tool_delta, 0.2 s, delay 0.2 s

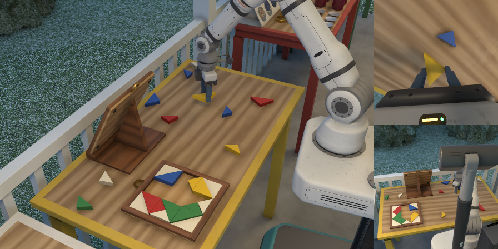R 68 884 1378, 0 100 0, 25 0 -97, 48. Base. Camera 960, 0 60 80, 100 1 0

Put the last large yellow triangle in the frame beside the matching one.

R484543498499500465496 B500500500
